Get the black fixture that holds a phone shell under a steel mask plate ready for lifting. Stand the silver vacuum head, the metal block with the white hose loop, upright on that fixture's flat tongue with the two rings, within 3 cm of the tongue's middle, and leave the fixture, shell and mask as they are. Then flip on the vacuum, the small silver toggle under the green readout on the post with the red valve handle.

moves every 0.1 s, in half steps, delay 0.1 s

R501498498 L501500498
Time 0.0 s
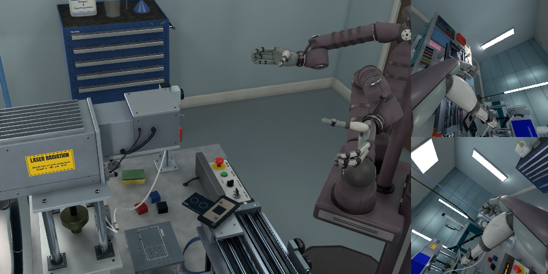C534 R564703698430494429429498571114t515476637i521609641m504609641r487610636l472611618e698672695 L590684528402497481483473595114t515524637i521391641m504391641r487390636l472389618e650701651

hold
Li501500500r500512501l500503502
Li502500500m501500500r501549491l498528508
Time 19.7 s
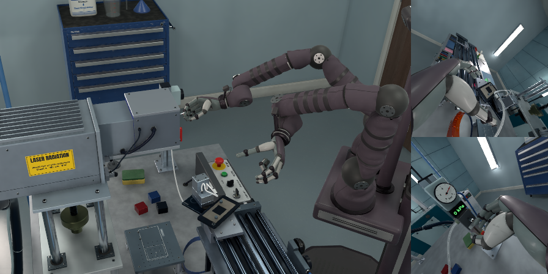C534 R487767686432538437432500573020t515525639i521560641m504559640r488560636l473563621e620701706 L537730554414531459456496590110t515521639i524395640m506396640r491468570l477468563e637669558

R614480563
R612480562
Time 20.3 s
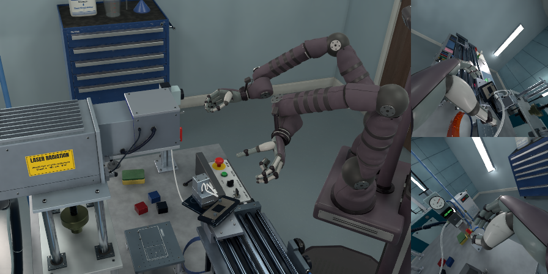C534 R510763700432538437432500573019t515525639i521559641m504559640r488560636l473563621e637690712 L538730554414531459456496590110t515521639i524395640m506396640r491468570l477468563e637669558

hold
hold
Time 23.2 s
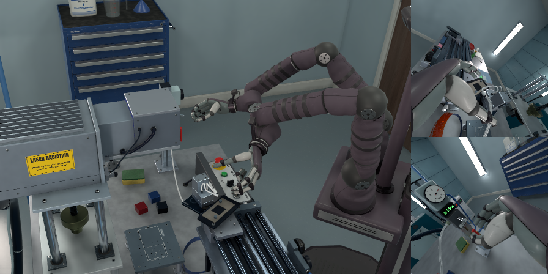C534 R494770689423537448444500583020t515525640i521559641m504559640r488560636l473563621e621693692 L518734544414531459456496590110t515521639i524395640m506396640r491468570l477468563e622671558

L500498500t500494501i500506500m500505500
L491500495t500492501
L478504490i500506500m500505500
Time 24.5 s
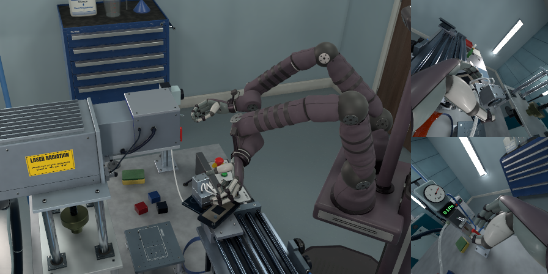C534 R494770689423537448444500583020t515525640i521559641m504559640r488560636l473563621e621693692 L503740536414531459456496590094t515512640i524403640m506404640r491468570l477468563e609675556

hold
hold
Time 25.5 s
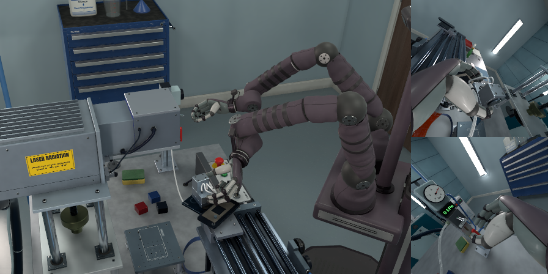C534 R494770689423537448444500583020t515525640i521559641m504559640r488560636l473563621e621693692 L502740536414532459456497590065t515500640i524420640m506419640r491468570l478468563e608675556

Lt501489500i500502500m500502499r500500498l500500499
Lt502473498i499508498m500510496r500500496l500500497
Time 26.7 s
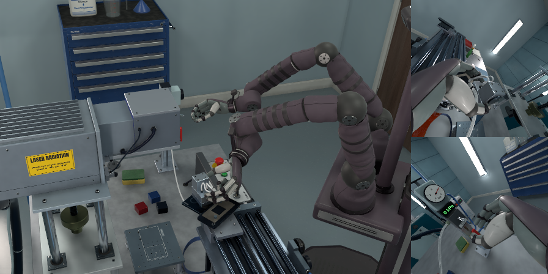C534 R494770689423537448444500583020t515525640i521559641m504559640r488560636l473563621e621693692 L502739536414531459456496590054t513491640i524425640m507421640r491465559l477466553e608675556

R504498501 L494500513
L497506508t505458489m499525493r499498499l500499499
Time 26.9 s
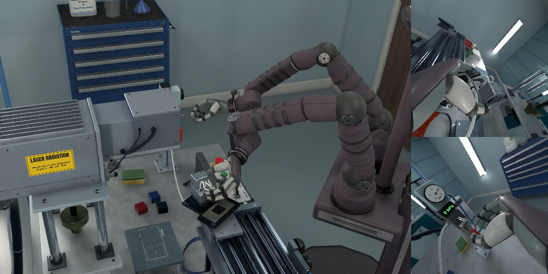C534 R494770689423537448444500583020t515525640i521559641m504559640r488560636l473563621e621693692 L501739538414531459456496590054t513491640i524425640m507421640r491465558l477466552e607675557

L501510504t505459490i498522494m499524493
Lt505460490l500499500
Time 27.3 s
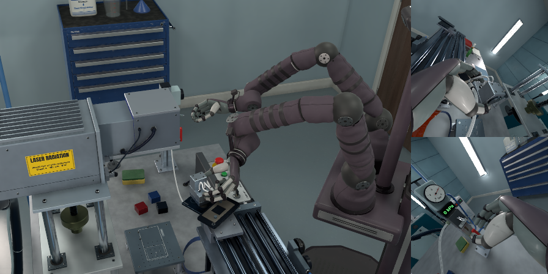C534 R494770689423537448444500583020t515525640i521559641m504559640r488560636l473563621e621693692 L500741538414531459456496590054t513492640i524425640m507421640r490463557l477464552e605676557

Lm499523494
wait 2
L504500501t504467494i498516496m499519495r500501501l500501501
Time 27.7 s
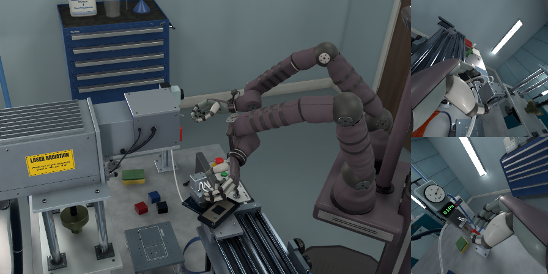C534 R494770689423537448444500583020t515525640i521559641m504559640r488560636l473563621e621693692 L501741538414531459456497590054t513492640i524425641m507421641r490463557l477464552e605676557

Lt503491502i499499500m499502499r501502505l501502504
Lt502516502i500478501m499482500r501505509l500502505
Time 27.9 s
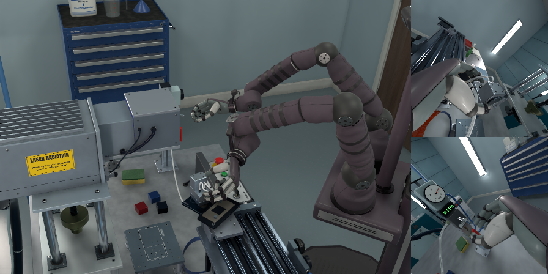C534 R494770689423537448444500583020t515525640i521559641m504559640r488560636l473563621e621693692 L501741538414531459456497590054t513492640i524425641m507421641r490464558l477465553e605676557

Lt502525500i500471500m500475500r500502508l501503508
L502500501t502528496i500472498m500476499r500501507l500502507
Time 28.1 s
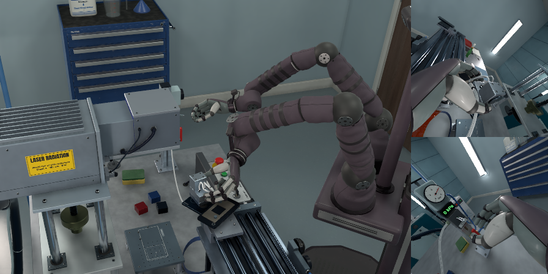C534 R494770689423537448444500583020t515525640i521559641m504559640r488560636l473563621e621693692 L501741538414531459456497590073t514499642i524412642m506411641r491467565l477467556e605676557

Li500489499m500490499r500500504l501502504
Lt500505499i500498500l500500503
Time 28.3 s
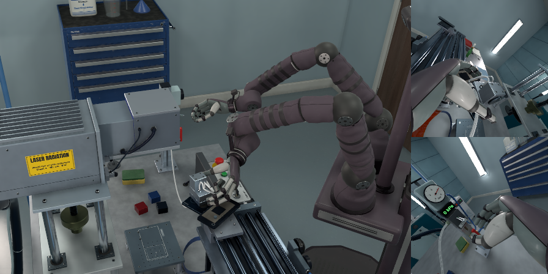C534 R494770689423537448444500583020t515525640i521559641m504559640r488560636l473563621e621693692 L501741539414531459456496590108t515518639i524395640m506395640r491467568l478469561e605676557

Ll500500503
Ll500499503
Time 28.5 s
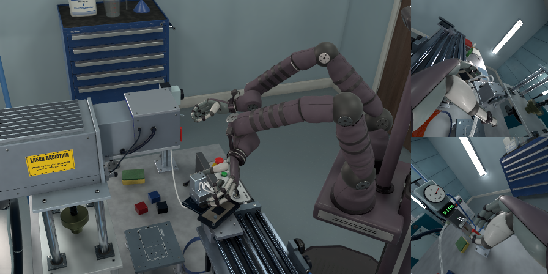C534 R494770689423537448444500583020t515525640i521559641m504559640r488560636l473563621e621693692 L500741539414531459456496590111t515521639i524395641m506395640r491468570l478469562e605676557

hold
L510496501
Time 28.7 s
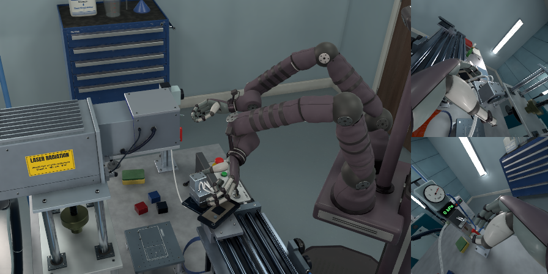C534 R494770689423537448444500583020t515525640i521559641m504559640r488560636l473563621e621693692 L500741539414531459456496590111t515521639i524395641m506395640r491468570l478469563e605676557

L521490507l499499501
L536482517
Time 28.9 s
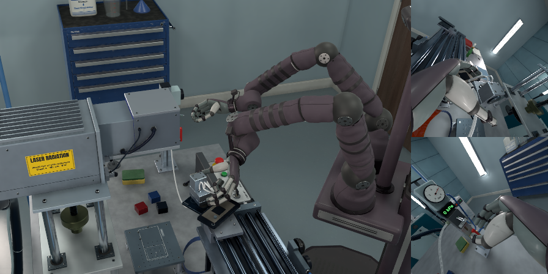C534 R494770689423537448444500583020t515525640i521559641m504559640r488560636l473563621e621693692 L501740539414532459456496590111t515521639i524395641m506395640r491468570l478469564e605676557

L554474527
L568468536l500500499
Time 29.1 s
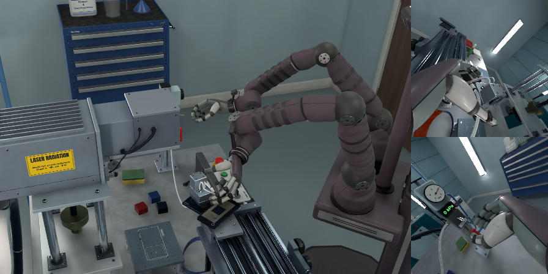C534 R494770689423537448444500583020t515525640i521559641m504559640r488560636l473563621e621693692 L503739540414531459456496590111t515521639i524395641m506395640r491468570l477468564e607675557

L585470542
L594472546
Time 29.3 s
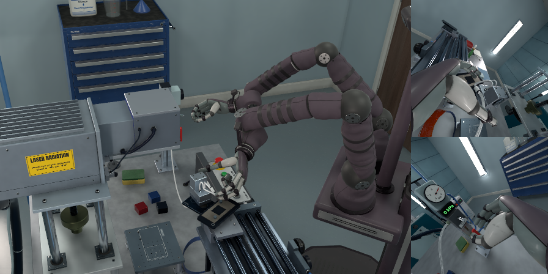C534 R494770689423537448444500583020t515525640i521559641m504559640r488560636l473563621e621693692 L509737543414531459456496590111t515521639i524395641m506395640r491468570l477468564e611674557

L601474550
L604474549
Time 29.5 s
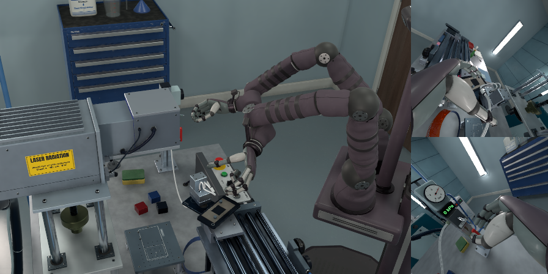C534 R494770689423537448444500583020t515525640i521559641m504559640r488560636l473563621e621693692 L516735546414531459456496590111t515521639i524395641m506395640r491468570l477468563e617672557

L604474549l500500499
L592478545
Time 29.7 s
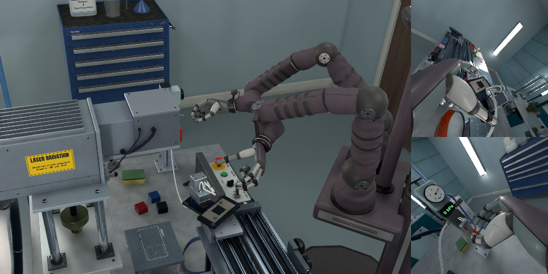C534 R494770689423537448444500583020t515525640i521559641m504559640r488560636l473563621e621693692 L524733550414531459456496590111t515521639i524395641m506395640r491468570l477468563e623671558

L575482535
L551486524
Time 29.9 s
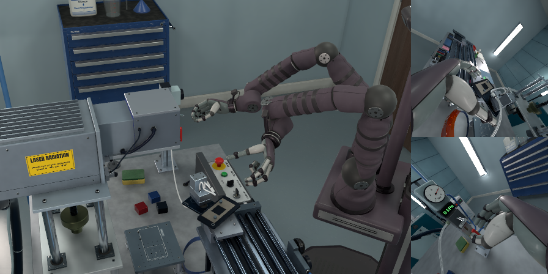C534 R494770689423537448444500583020t515525640i521559641m504559640r488560636l473563621e621693693 L531731554414531459456496590111t515521639i524395641m506395640r491468570l477468562e629670558

hold
hold
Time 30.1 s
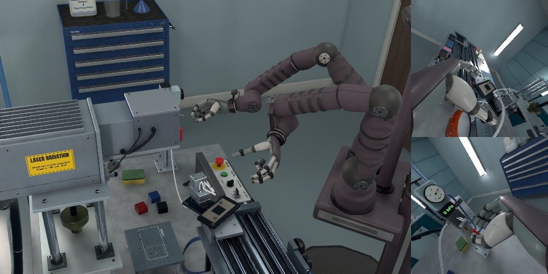C534 R494770689423537448444500583020t515525640i521559641m504559640r488560636l473563621e621693693 L535731555414531459456496590111t515521639i524395641m506395640r491468570l477468562e632670558

L506498502
hold
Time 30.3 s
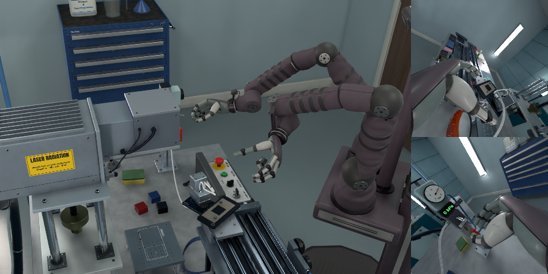C534 R494770689423537448444500583020t515525640i521559641m504559640r488560636l473563621e621693693 L535730556414531459456496590111t515521639i524395641m506395640r491468570l477468562e633670558

hold
R487502494500494500500e490516516
R471508486500490500500e481530525
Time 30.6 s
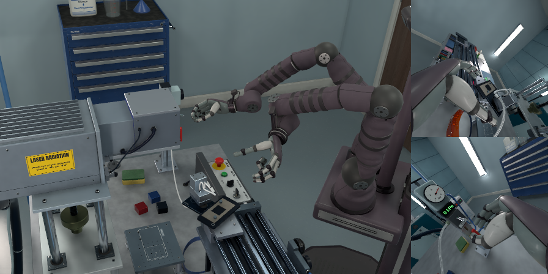C534 R494770689423537448444500583020t515525640i521559641m504559640r488560636l473563621e621693692 L535730556414531459456496590111t515521639i524395641m506395640r491468570l477468562e633670558

R454510480500486500500e469542527
R447510475499486502500e466548524
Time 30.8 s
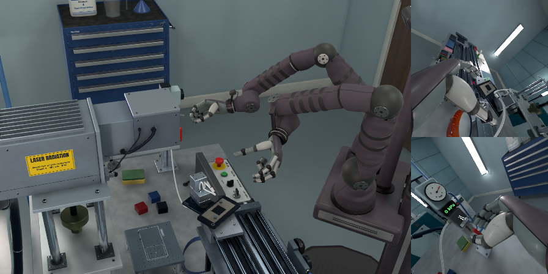C534 R491770688425538445441500581020t515525640i521559641m504559640r488560636l473563621e620695694 L536730556414531459456496590111t515521639i524395641m506395640r491468570l477468562e633670558

R451500477
R460494480
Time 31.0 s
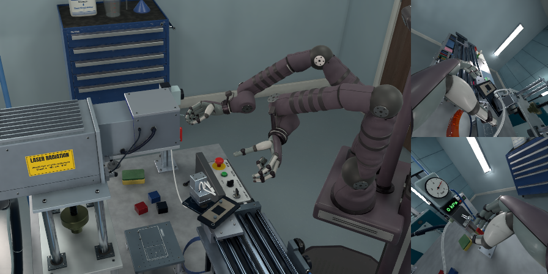C534 R487771685427537442438500578020t515525640i521559641m504559640r488560636l473563621e618698696 L535730556414531459456496590111t515521639i524395641m506395640r491468570l477468562e633669558

R475482487500498500500
R489472494
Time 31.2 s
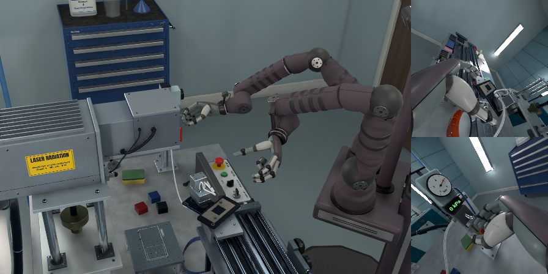C534 R484771684428537441437500578020t515525640i521559641m504559640r488560636l473563621e615701697 L535730556414531459456496590111t515521639i524395641m506395640r491468570l477468562e633670558

R507472505
R523474514
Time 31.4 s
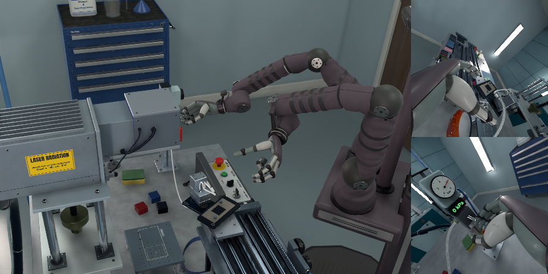C534 R483769683428537441437500578020t515525640i521559641m504559640r488560636l473563621e615702697 L535730556414531459456496590111t515521639i524395641m506395640r491468570l477468562e633670558

R548480527
R570486541
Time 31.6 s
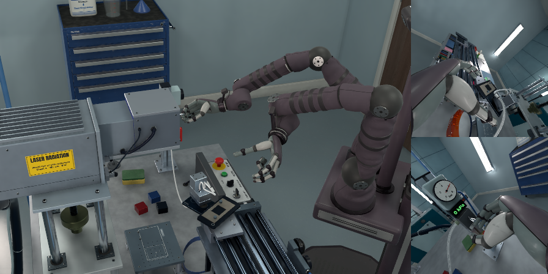C534 R484767684428537441437500578020t515525640i521560641m504559640r488560636l473563621e616700697 L535730556414531459456496590111t515521639i524395641m506395640r491468570l477468562e633670558

R594486554
R604484560
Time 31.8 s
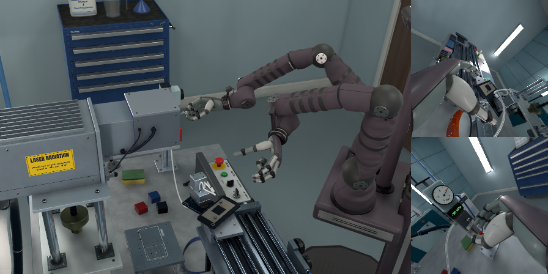C534 R490766688428537442437500578020t515525640i521559641m504559640r488560636l473563621e620697698 L535730556414531459456496590111t515521639i524395641m506395640r491468570l477468562e633670558

R610480562
R607480558
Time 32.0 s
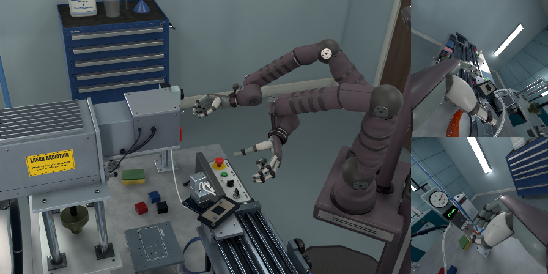C534 R498765692428537442437500578020t515525640i521559641m504559640r488560636l473563621e625693701 L535730556414531459456496590111t515521639i524395641m506395640r491468570l477468562e633670558

R589484548
R568488536
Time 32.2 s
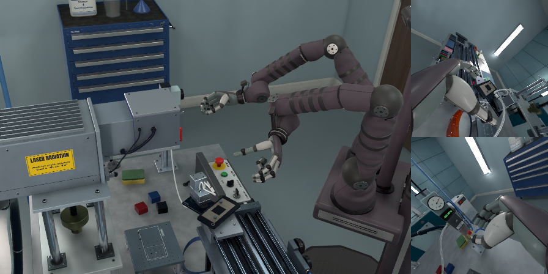C534 R506764697428537442437500578020t515525640i521559641m504559640r488560636l473563621e631690703 L535730556414531459456496590111t515521639i524395641m506395640r491468570l477468562e633670558

R541492523
Re518496515
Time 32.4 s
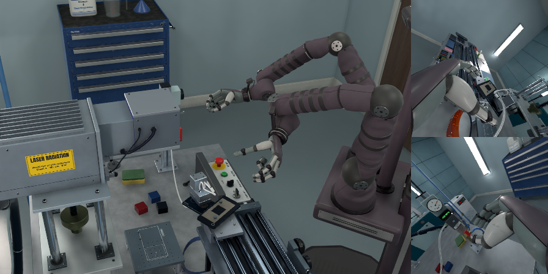C534 R511763700428537442437500578020t515525640i521559641m504559640r488560636l473563621e636687705 L536730556414531459456496590111t515521639i524395641m506395640r491468570l477468562e633670558

R509496503
hold
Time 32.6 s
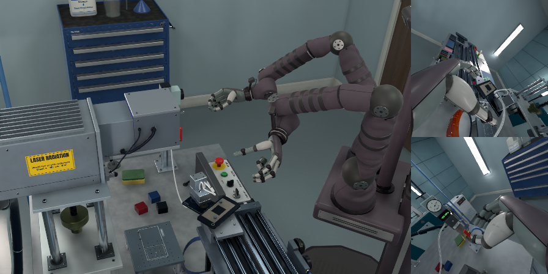C534 R512762701428537441437500578020t515525640i521559641m504559640r488560636l473563621e638686706 L535730556414531459456496590111t515521639i524395641m506395640r491468570l477468562e633670558

hold
hold
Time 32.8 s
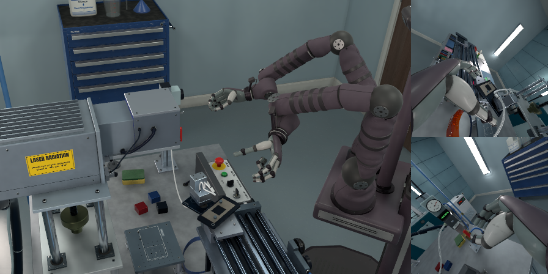C534 R513763701428537441437500578020t515525640i521559641m504559640r488560636l473563621e638687707 L535730556414531459456496590111t515521639i524395641m506395640r491468570l477468562e633670558

hold
hold
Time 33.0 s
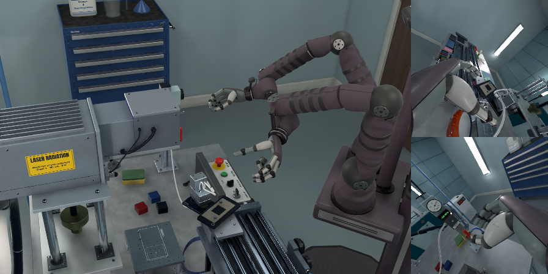C534 R513763701428537441437500578020t515525640i521559641m504559640r488560636l473563621e638687707 L535730556414531459456496590111t515521639i524395641m506395640r491468570l477468562e633670558

hold
hold
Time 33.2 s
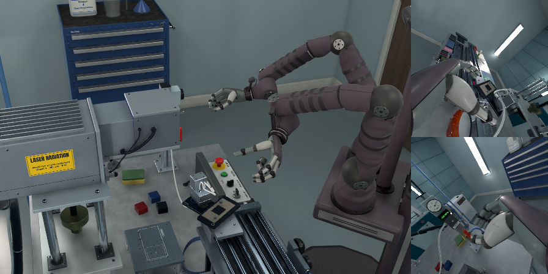C534 R513763701428537441437500578020t515525640i521559641m504559640r488560636l473563621e638687707 L535730556414531459456496590111t515521639i524395641m506395640r491468570l477468562e633670558

hold
hold
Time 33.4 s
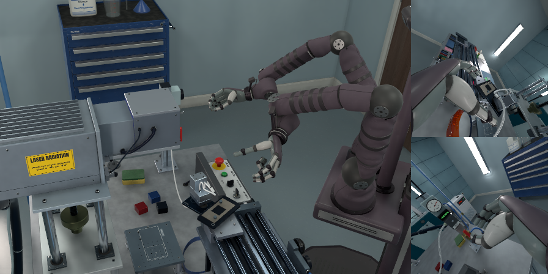C534 R513763701428537441437500578020t515525640i521559641m504559640r488560636l473563621e638687707 L535730556414531459456496590111t515521639i524395641m506395640r491468570l477468562e633670558

hold
hold
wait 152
done
